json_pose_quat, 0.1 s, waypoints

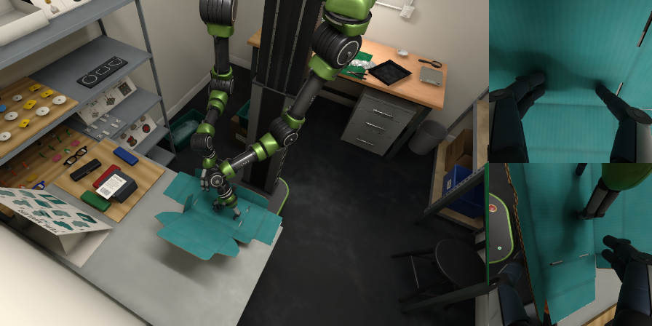R 402 -74 890, 44 29 -85, 88 4 47, 111, tips 0 -72 142, 12 56 147, -12 56 147. L 472 49 819, 10 -2 -100, 0 100 -2, 77, tips 0 47 145, 12 -47 146, -12 -47 147. Base. Camera 959 331 1979, -55 -24 -80, -48 88 6
{"right": {"position": [0.402, -0.074, 0.890], "rotation": [0.069, 0.639, 0.719, 0.266], "gripper": 0.111, "thumb": [0.000, -0.072, 0.142], "index": [0.012, 0.056, 0.147], "middle": [-0.012, 0.056, 0.147]}, "left": {"position": [0.472, 0.049, 0.819], "rotation": [0.049, 0.000, 0.999, -0.008], "gripper": 0.077, "thumb": [0.000, 0.047, 0.145], "index": [0.012, -0.047, 0.146], "middle": [-0.012, -0.047, 0.147]}, "base": [0.000, 0.000, 0.000]}

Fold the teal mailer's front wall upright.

{"right": {"position": [0.404, -0.074, 0.889], "rotation": [0.070, 0.638, 0.719, 0.266], "gripper": 0.100, "thumb": [0.000, -0.060, 0.145]}, "left": {"position": [0.466, 0.049, 0.804], "rotation": [0.049, -0.007, 0.999, -0.016], "gripper": 0.080, "thumb": [0.000, 0.047, 0.146], "index": [0.012, -0.052, 0.147]}, "base": [-0.001, -0.001, 0.000]}
